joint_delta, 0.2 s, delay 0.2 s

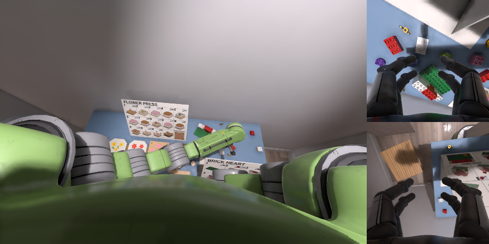R joints 87 -23 78 55 124 143 -49, 102 -589 1031, -1 0 -100, 6 100 0, 57, tips 18 -36 147, 18 37 146, -18 36 146, -18 -37 146. L joints -61 12 28 49 35 -109 30, 312 -217 871, 0 1 -100, -41 91 1, 47, tips 18 32 147, 18 -31 146, -18 -31 146, -18 32 146. Torso joints 848. Base. Camera 91 2 1672, 42 5 -91, 11 -99 0

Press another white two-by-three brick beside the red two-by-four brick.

R500498502501499501499501t500501500i500500500m500500500r500499500 L461572421446457596366501t500500500i500499501m500499501r500500501 B500500500
